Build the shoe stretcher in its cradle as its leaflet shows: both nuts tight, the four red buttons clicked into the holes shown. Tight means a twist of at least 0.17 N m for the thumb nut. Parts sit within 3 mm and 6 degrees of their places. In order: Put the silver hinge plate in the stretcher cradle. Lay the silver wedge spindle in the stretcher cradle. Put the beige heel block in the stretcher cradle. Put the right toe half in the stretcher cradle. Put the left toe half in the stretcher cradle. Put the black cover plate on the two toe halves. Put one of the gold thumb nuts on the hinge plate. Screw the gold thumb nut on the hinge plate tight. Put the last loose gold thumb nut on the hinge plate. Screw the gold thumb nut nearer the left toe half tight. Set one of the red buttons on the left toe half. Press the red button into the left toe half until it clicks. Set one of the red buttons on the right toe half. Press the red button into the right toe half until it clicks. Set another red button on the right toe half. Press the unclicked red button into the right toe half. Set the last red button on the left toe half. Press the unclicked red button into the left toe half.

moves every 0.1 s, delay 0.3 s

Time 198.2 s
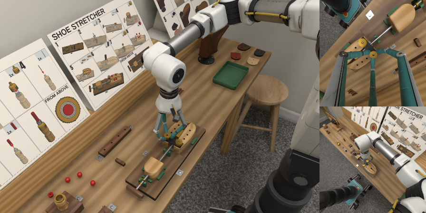C544 R509689411500600500406500535019t500486699i516508699m487508699e565598478

R500498499501573500500t500515495i479492492m518489492
R500498499501573500500t500514495i481493493m517490493
R500498499500573501500t500516495i478491492m519489492
R500499500500573501500t500514495i481492493m517490493
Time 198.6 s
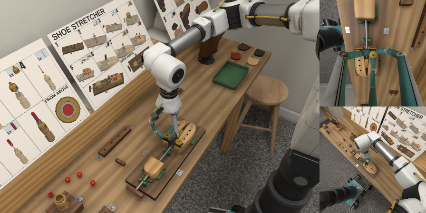C544 R509689411500600500463500593019t500486699i516508699m487507699e567603477

R500499500501573500500t500516495i479491492m520489492
R500499500501573500500t500518493i476489490m523488490
R501499500501573500500t500520492i474488489m525487489
R501499500500573500500
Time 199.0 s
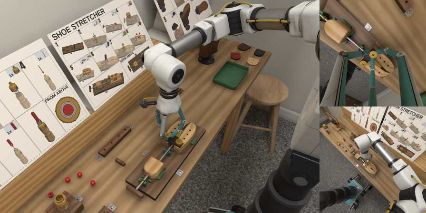C544 R509689411500600500544500590019t500486699i515508699m487507699e569608476

R502498500500573500500
R502498500500573500500
R502498499501573500500
R502499499501573500500
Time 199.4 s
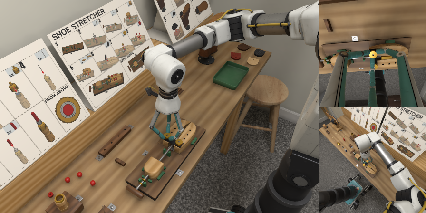C544 R508689411500600500596500527018t500486698i515508699m487507699e571614475

R502499499501573500500
R502499499500573500500
R502499498500572500500
R502499498500572500500
